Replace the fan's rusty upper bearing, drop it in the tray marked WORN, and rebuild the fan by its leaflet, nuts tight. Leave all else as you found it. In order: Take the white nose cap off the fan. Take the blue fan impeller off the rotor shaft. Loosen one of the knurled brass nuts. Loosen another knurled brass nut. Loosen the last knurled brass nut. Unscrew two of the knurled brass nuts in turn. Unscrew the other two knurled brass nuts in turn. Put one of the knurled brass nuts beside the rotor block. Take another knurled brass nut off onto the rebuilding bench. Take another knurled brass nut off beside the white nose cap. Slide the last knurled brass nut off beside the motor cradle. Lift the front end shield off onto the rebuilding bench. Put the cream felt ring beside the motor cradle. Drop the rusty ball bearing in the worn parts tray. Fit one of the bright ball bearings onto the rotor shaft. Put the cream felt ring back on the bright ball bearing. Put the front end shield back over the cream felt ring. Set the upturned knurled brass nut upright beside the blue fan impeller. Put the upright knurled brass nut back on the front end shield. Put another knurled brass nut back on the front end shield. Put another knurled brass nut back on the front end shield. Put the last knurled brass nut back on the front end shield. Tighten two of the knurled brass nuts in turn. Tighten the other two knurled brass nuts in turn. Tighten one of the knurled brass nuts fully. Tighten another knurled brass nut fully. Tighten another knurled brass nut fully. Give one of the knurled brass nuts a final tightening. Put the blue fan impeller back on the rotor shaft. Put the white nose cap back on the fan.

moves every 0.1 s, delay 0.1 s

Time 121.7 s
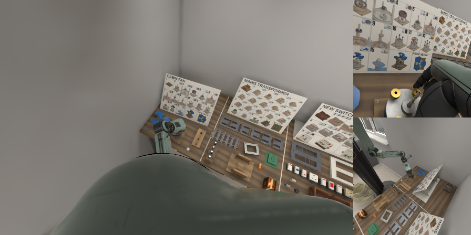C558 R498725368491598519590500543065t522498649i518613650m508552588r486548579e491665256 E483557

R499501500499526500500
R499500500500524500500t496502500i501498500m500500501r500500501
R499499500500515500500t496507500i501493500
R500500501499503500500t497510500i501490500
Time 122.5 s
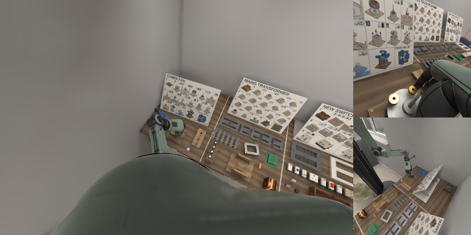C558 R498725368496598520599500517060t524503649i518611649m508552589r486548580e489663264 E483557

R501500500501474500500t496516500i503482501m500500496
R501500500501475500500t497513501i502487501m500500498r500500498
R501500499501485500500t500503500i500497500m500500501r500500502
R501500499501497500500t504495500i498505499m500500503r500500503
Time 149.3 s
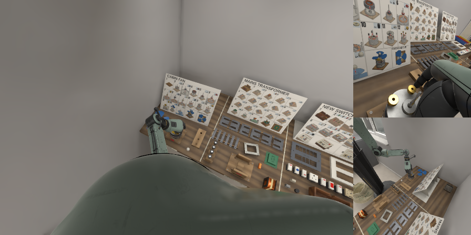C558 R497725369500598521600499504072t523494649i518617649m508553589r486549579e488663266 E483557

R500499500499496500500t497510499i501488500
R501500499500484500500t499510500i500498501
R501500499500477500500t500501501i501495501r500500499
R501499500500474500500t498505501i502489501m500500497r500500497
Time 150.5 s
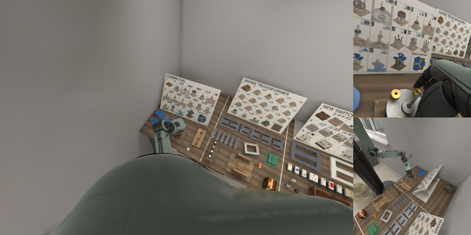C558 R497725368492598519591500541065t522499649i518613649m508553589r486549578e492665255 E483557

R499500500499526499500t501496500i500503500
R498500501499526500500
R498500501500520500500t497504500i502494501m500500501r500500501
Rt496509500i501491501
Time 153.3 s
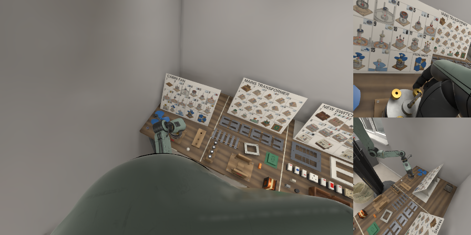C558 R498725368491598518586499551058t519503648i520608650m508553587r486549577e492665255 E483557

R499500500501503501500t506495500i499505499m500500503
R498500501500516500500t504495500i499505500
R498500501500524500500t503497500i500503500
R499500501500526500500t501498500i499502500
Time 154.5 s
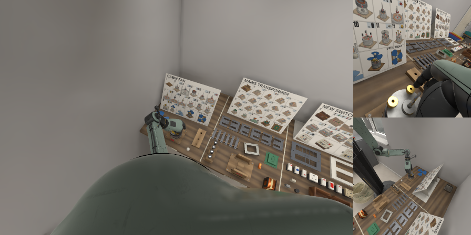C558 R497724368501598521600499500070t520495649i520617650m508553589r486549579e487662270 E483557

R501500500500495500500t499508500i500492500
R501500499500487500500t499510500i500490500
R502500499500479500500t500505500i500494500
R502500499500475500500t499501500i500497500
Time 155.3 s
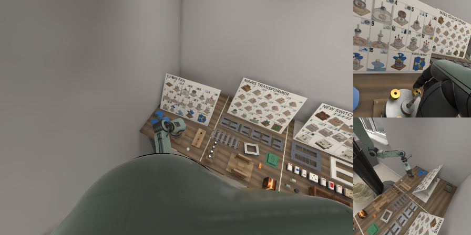C558 R498724368490598518587499550059t519503649i519609650m508553587r486549577e492665255 E483557

R500501500501497500500t505494500i499504499
R498500500500510500500t504492499i498506498
R498500500500520500500i499505499
R499500501500525500500t501496500i499503500
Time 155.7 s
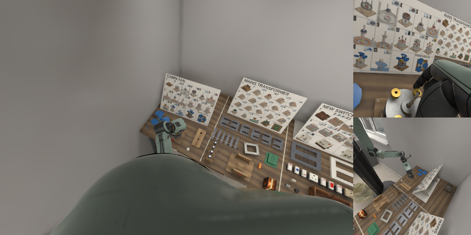C558 R498724368491598518588499548064t522499648i519612649m508553589r486549579e492665253 E483557

R499500500500526500500t501496500i500504500
R498500500500526500500t500494500i500506500
R498500501499524500500t497505500i501495501m500500501r500499501
R499499501499515500500t497510500i501491501
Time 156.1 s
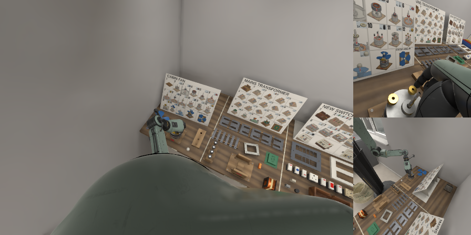C558 R497725368498598522599499511073t523493648i518618649m508553589r486549579e489663263 E483557

R500499500499503500500t497514501i501489501
R501500500499490500500t499506500
R502499500500480500500t499501500i500499500
R502499499500475500500t498505500i501494501m500500499r500500499
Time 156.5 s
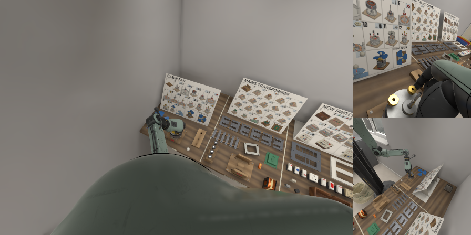C558 R498725368498598520599499513060t522503649i518610650m508553590r486548580e488663266 E483557

R501500499500473500500t495513500i502488501m500499496r500500497
R502500499501473500500t495520500i503482501r500500496
R502500499501475500500t496515501i502486501m500500498r500500498
R501500499501485500500t502504500i500497500m500501502r500500501
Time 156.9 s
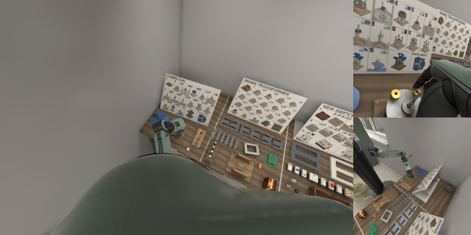C558 R498725368491598518587499550057t519504648i520608650m508552586r486548577e492665255 E483557

R501500499501497500500t506493500i497507499m500501503r500500503
R500500500500510500500t505491500i497509499
R498500500500521500500t503493500i498506500
R498500501500525500500t501496500
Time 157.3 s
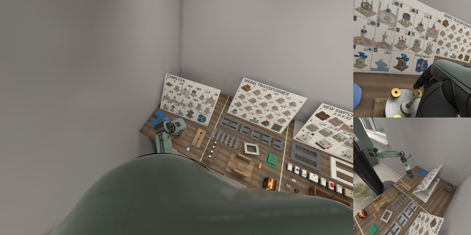C558 R498724368491598518588499548064t522500649i518612649m508553589r486548579e492665253 E483557

R498501501500526500500t502496500i500504500
R498500501500526500500t500495500i501504500
R499499501499524500500t497503500i502498500
R499499500499515500500t496509500i501493500
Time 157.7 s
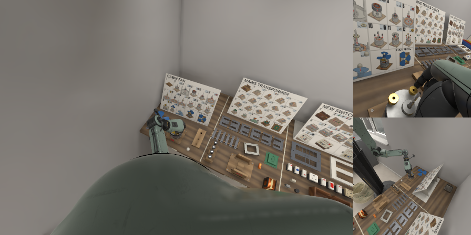C558 R497725368498598521599499512072t523494649i518617650m508553589r486548579e489663263 E483557

R500500500499503500500t497513500i501489500
R501500500500490500500t499502500i500498500
R502499499500480500500t500505501i501494501m500499499r500500499
R502499498500475500500t498511501i501488502m500500496r500500497
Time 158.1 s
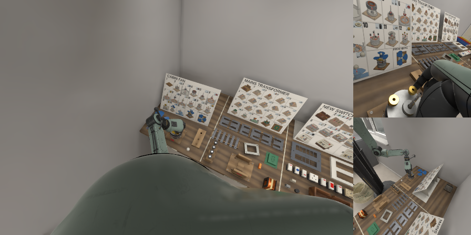C558 R498725368498598521599499514061t522502649i519611649m508553589r486548579e488663266 E483557

R501500499500474500500t496517500i501483501r500500496
R502500498500474500500t494518500i501483501m500500496
R502501497500475500500t495513500i500489500r500500498
R503502496500485500500t499499501i499506500m500500501r500500501
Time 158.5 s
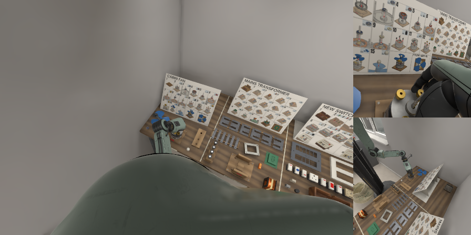C558 R498724368490598518587500550049t523507649i520597651m508553585r486548576e492665255 E483557

R504501499501497500500t501493500i499515499m500500502r500500502
R502500500501510500500t503493500
R500501500500520500500t503495499i499506499
R498500501500525500500t502497500i500503500
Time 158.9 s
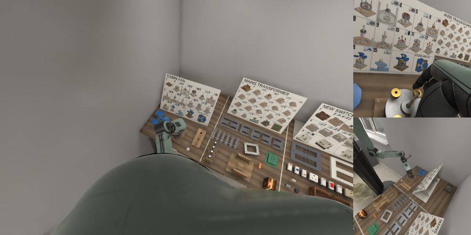C558 R498724368490598519588499548063t523500649i520611650m508553586r486548577e492665253 E483557

R497500501500526500500t502497500i500504500
R498500501499526500500t501497500i499504500
R499500501499524500500t496502500i499500500m500500503r500500503
R499499500499515500500t495507500i500499500
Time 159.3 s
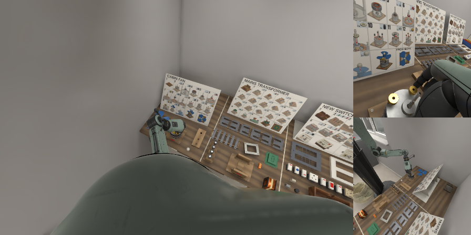C558 R498725368498598521599500511070t524496649i519616650m508553586r486548577e489663264 E483557

R500499500499503500500t496511500i501500500m500500503
R501499500500490500500t498501500i500498500
R501500499500480500500t500504501i501492501m500500499r500500498
R502500498500475500500t499509501i501486501m500500496r500500496
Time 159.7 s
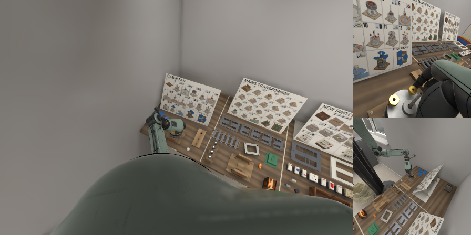C558 R498724368497598520599500514063t521501649i519614650m508553590r486548580e488663266 E483557

R502500499500474500500t499515500i501484501
R502500500501474500500t496516500m500500496r500500496
R501499500501475500500t497512500i501490501
R501499500501484500500t500503501i500498501m500500501r500500501
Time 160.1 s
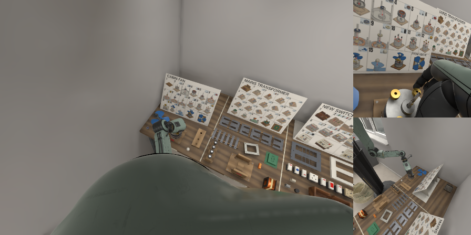C558 R498725368490598517587500549059t520503649i519610650m508553585r486548575e492665256 E483557

R500500500501496500500t504494500i499504499
R499500500501510500500t504493500i499505499
R498501500500521500500t503494500i500504499m500500501
R498500501500525500500i500503500
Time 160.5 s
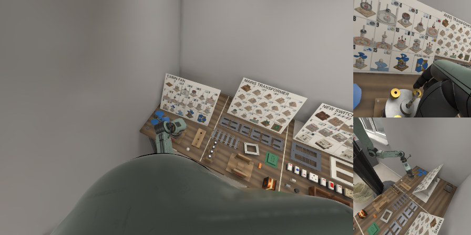C558 R498724368490598519588499548064t522500649i518612650m508553586r486548577e492665253 E483557

R498500501500526500500t501497500i500503500
R499500500499526500500
R499500500499524500500t497500499i501497500m500500503r500500503
R499500501499515500500t496504499i501493500
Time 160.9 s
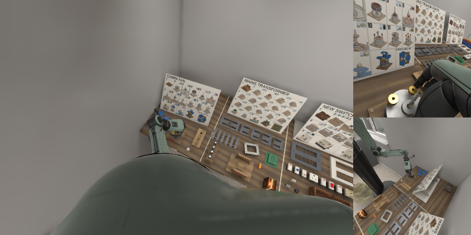C558 R498724368498598521599500511069t523496649i518615650m508553587r486548577e489663263 E483557

R500499501499503500500t497508499i501490500
R501499500500489500500t498510500i500494500
R501499499500479500500t499506500i500500501
R501499499500475500500i501495501
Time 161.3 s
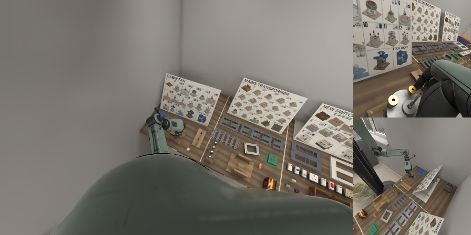C558 R498725368497598520599500514060t522502648i518609649m508553590r486548580e488663266 E483557

R502500500500474500500t495509501i503488501m500500498r500500498
R502500499501474500500t495515501i503481501m500500496r500500496
R502500499501475500500t496515501i502485501m500500497r500500498
R501500499501485500500t501504500i500497500m500500501r500500501
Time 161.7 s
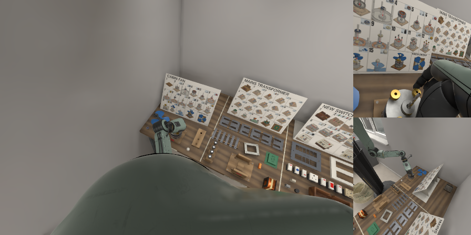C558 R498724368490598518587500550059t519503649i519609650m508553587r486548577e492665255 E483557

Rt505495499i498506499m500500503r500500503
Rt505492499
R499500500500500500500t503493500i499505500
R500500500t501495500i500504500
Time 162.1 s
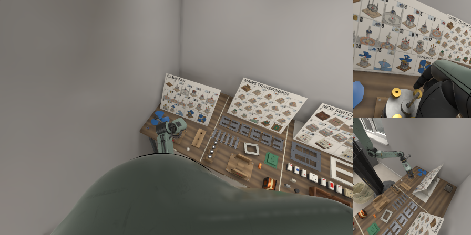C558 R498724368489598517582499557063t522501648i518612649m508553589r486548579e493665252 E483557

Rt499494500i501505500
Rt498496500i501503500
Rt497498500
R499500500500504500500
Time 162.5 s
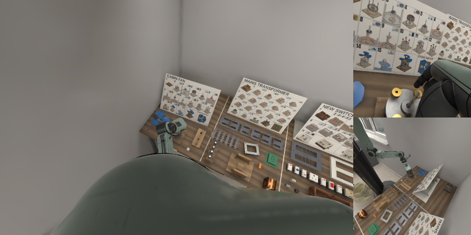C558 R498724368489598517582500557072t521494648i519617649m508553589r486548580e492665252 E483557

R498500500500514500500i501500501
R497500500500523500500t500501501
R497500501500526500500
R498500501500526500500t500501500i500499500
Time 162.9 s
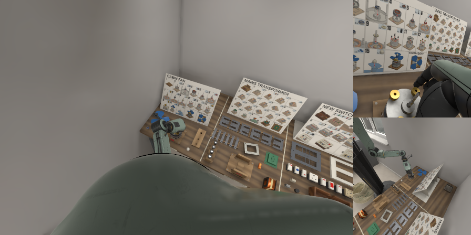C558 R497724368493598520594500535071t520495649i519617650m508553589r486548580e491665256 E483557

R498500501499525500500
R499500500499521500500t500501500i500499500
R499500500499511499500t500504500i500496500
R500500500499499499500t500508500i500492500
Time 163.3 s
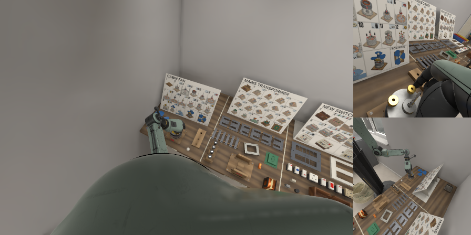C558 R497725368500598521600500503070t520496649i519616650m508553589r486548580e488662267 E483557

R501499500500486500500t500511500i500490500
R502500499500478501500t500501500i500501500
R502499499500475500500t499503501i501496501m500500499r500500499
R501500500500474500500t496509501i502490502m500500496r500500496
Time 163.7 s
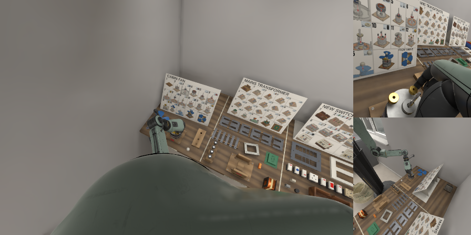C558 R497724368495598520597500525063t522501649i518613650m508553589r486548580e489664263 E483557

R501501500501473500500t496515501i502485502
R501500500501478500500t498508501i501492501m500500499r500500499
R501500499500489500500t501499500i500502500m500500503r500500503
R500500499500501500500t503495500i499506499
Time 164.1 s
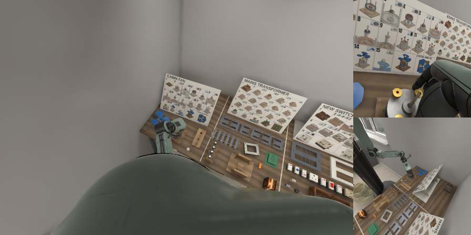C558 R497724368489598517583499556056t519505650i520608651m508553586r486548577e492665253 E483557

R499500500501513500500t503494499i499506499
R498500500501522500500t501495499i499504499
R498500500500525500500t500495500i500504500
R499500501499526500500i500503500
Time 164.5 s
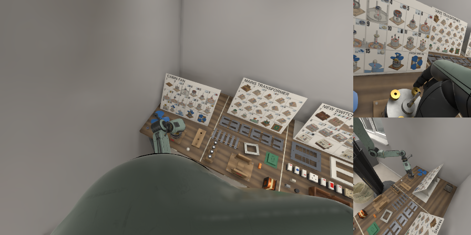C558 R497724368493598520593499536067t522498649i519615650m508553589r486548579e491665256 E483557

R499500501499526500500
R499500501500522500500t498504500i501497500m500500501
R499500500499511500500t498508500i501493500
R500500499499499500500t498510499i500490500
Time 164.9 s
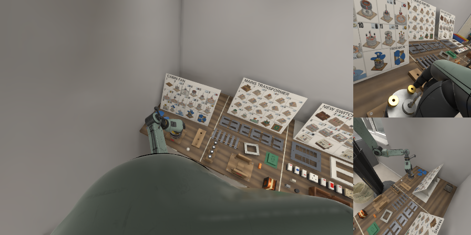C558 R497725368500598521600499503067t521498649i519615650m508553589r486548579e488662267 E483557

R501499499500486500500t499509500i500490500
R502499499500478500500t500499500i500498500m500500499
R501499500500475500500t498503501i502494502m500500497r500500498
R501500501500473500500t495511501i503488502m500499496r500500496
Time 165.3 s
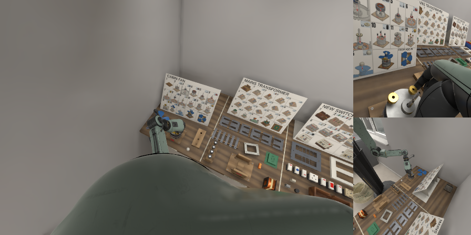C558 R497724368496598520597499524063t523500649i518612649m508553589r486548579e489664263 E483557

R501500500500473500500t495514501i503485502m500500496
R501500499501478500500t498508501i501492501m500500499r500500499
R501501499501489500500t502500500i499502500m500500502r500500502
R500501499501501501500t504495500i498506499m500500503r500500503
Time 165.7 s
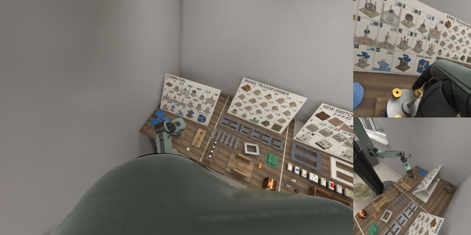C558 R498724368489598517583499556056t519505650i520607651m508553586r486548576e492665253 E483557

R499500500500513501500i498506499
R498500501500522500500t502496500i499504499
R498500501500526499500t501497500
R498500500500526500500t501497500i500503500
